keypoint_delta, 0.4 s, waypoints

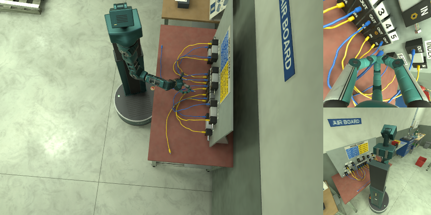R 276 1939 769, 83 53 -17, 8 -42 -90, 1, tips 0 -10 153, 5 3 151, -9 5 153. Base. Camera 2122, 3 95 30, 100 -3 0

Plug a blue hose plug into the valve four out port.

R568539500494509519498513528t500508496i495497497m510494495 B500500500
